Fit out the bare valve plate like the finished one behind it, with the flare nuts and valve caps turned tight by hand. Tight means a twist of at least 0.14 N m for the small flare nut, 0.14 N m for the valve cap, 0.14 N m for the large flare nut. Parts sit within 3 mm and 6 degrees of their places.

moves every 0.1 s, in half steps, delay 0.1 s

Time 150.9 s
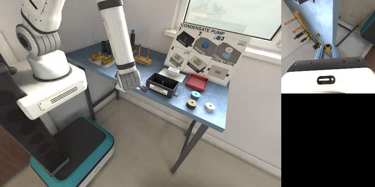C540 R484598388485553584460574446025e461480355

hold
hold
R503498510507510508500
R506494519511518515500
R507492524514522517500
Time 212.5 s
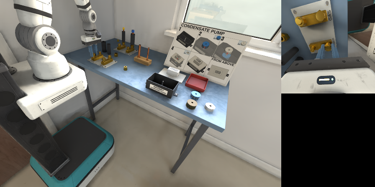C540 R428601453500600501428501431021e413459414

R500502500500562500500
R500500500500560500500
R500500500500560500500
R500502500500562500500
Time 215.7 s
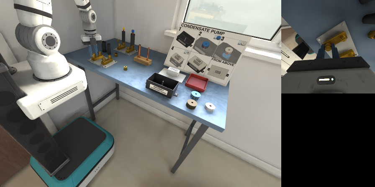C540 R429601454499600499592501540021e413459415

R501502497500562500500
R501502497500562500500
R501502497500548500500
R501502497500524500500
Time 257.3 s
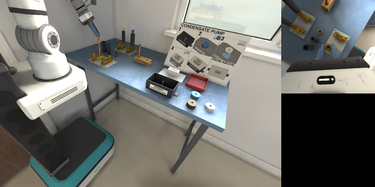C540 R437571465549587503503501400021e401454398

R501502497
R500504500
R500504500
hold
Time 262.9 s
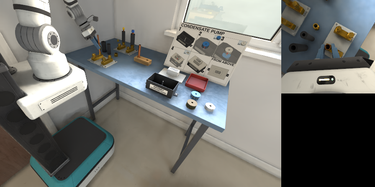C540 R437591464549587503503501400021e403459418

hold
R499502503
R499506503
R499508503
R499508503
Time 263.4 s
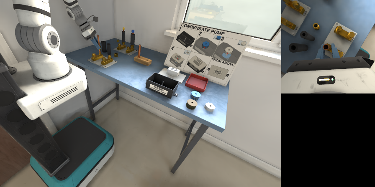C540 R437592465549587503503501400021e403460419

R499506503
R501506502
R502506499
R502506499
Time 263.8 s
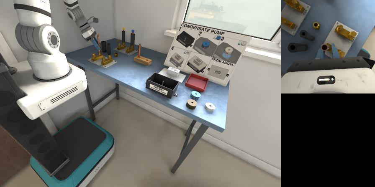C540 R437594465549587503503501400021e404461421

R500506500
R500506500
R500506500
R500506500
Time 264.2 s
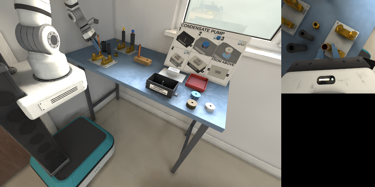C540 R437595465549587503503501400021e404461422

R500506500
R499506498
hold
R498500501
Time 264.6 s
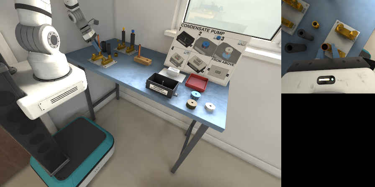C540 R437596465549587503503501400021e404462424

hold
hold
hold
hold
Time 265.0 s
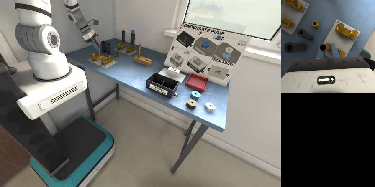C540 R437596465549587503503501400021e404462424

R500500500
hold
R502502499
R500504500
R500504500
R500502500
R500500500
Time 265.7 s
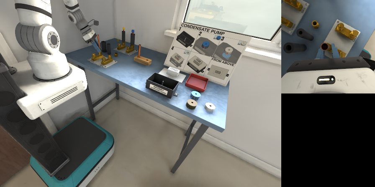C540 R437597465549587503503501400021e404462424

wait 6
R498500501
hold
hold
hold
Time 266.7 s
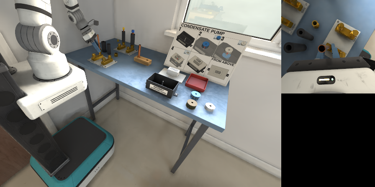C540 R437597465549587503503501400021e404462424

hold
R499502498
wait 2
R500502500
hold
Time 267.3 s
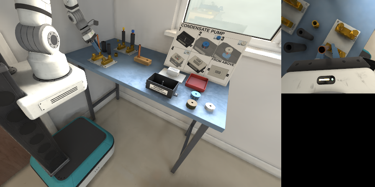C540 R436597465549587503503501400021e404462424

R499504498
R500502500
R501502502
R502502499
hold
R501504497
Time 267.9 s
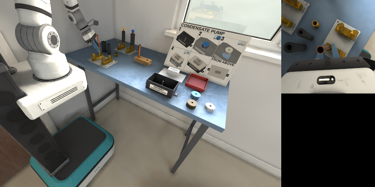C540 R437597465549587503503501400021e404462424

R500504496
R498502497
hold
R497502499
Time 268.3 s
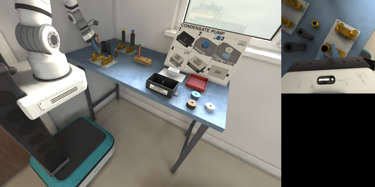C540 R436597465549587503503501400021e404462424

R497502502
R498504505
hold
R502502503
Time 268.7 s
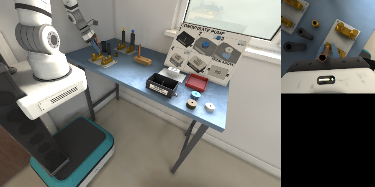C540 R436597465549587502503501400021e404462425

R505502504
hold
R504502500
R503502498
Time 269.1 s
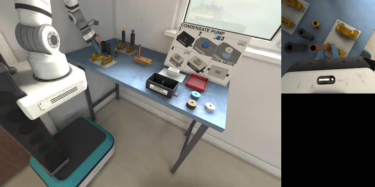C540 R437597465549587503503501400021e404462425

R503504496
R502502495
R501502493
R499504494
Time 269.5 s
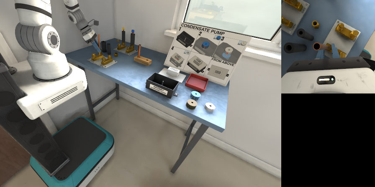C540 R437597465549587503503501400021e404462424

R497502495
R500500500
R501500502
R501502502
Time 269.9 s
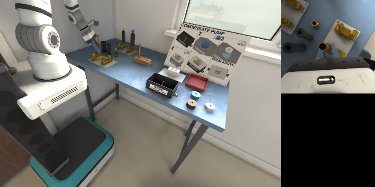C540 R437597465549587503503501400021e404462424

hold
R500504500
hold
R500504500
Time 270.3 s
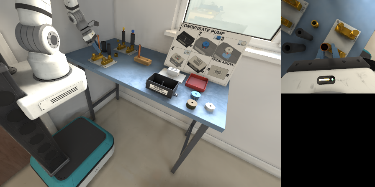C540 R437598465549587503503501400021e404462425

hold
R500504500
hold
R500504500499500503500
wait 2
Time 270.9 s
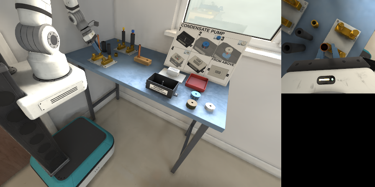C540 R437598465548588502503501400021e404462425

R500502500
hold
R501502502
hold
R502502499
R501502497
R499502498
R498504501500500500500
hold
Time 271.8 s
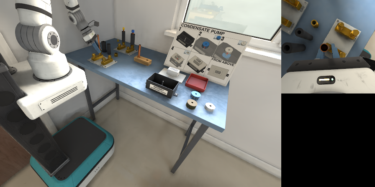C540 R437598465548587503503501400021e404462425

R498502501
hold
R499502503
R500502504
hold
R502502503
R504502503
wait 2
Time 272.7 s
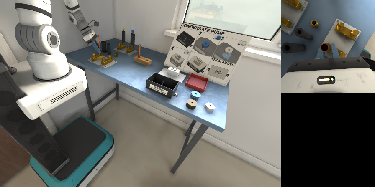C540 R437598465548588502503501400021e404462425

R504502500
R503504498
hold
R502502499
R501502497
hold
R499502498
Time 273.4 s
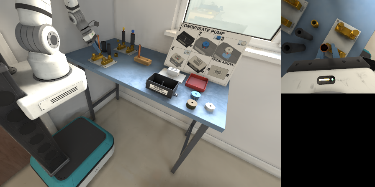C540 R437598465548588503503501400021e404462425

R498504501
hold
R498502501
R499502503
R500502504
hold
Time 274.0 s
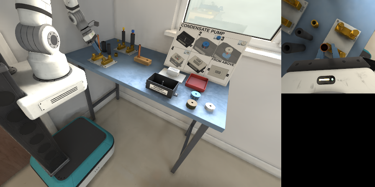C540 R437598465548587502503501400021e404462425

R502502503
hold
R501502502
hold
R504502503
R501502502
hold
R501504502500502500500
R503502501500504500500
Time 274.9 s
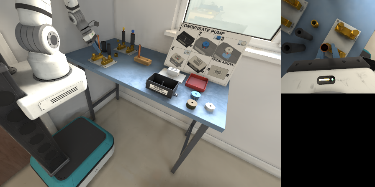C540 R437598465548587502502501400021e404462425

R501502502500500500500
R502502503500494500500
R501502502500492500500
R501504502500498500500
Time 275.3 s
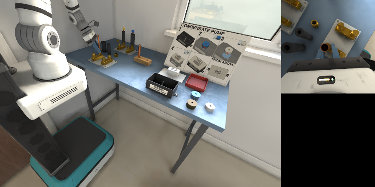C540 R437598465548587503505501400021e404462425

R502502503500504500500
R501502502500508500500
R501502502502504499500
R502502503502496499500
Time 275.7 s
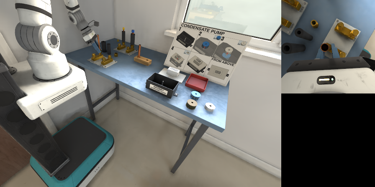C540 R437598465549587502502501400021e404463426

R504502503501492502500
R502502503
R501502502500502500500
R503504501500506500500
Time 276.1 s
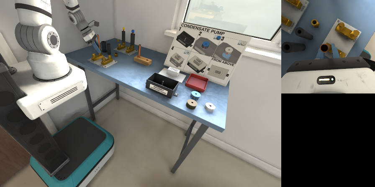C540 R437598465548588503504501400021e404462425

R503502501500506500500
R503502501500500500500
R501502502500494500500
R500502500500494500500
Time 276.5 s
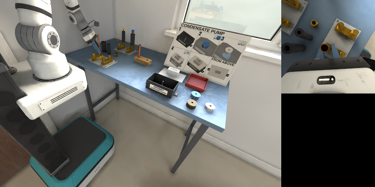C540 R437598465548588503504501400021e404462425

R502504499500500500500
R500502500500506500500
R498502501500506500500
R498504501500500500500
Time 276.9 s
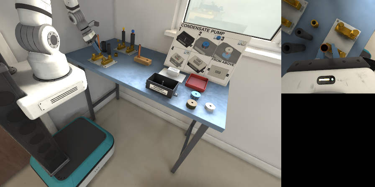C540 R437598465548588502502501400021e404462425

R499502503500494500500
R499502503500494500500
R499502503500498500500
R499502503500504500500
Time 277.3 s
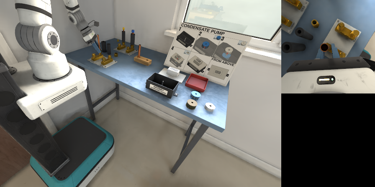C540 R437598465548587503504501400021e404462425

R500502504500506500500
hold
R502502503501496502500
R502502503501492502500
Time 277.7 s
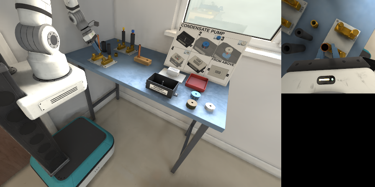C540 R437598465548588502503501400021e404462425

R502502503502496499500
R503502501502502499500
R503502501500506500500
hold
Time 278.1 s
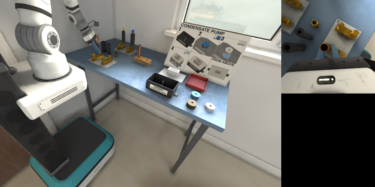C540 R437598465548588502503501400021e404462425

R502504499500498500500
R502502499500494500500
R499502498
R499502498500502500500
